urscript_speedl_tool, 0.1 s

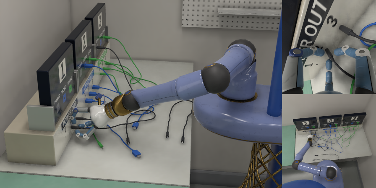R -240 805 1427, -86 51 11, 50 86 -6, 29, tips 0 -21 131, 20 11 132, -20 11 132. Base. Camera 1645, 0 42 91, 100 -1 0

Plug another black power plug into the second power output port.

speedl(in_tool([0.000, 0.000, 0.000, 0.00, 0.00, 0.00]), a=5)
rq_move(194)
set_thumb([0.000, -0.013, 0.001])
set_index([0.000, 0.000, 0.000])
set_middle([0.000, 0.000, 0.000])
set_base([0.000, 0.000, 0.00])
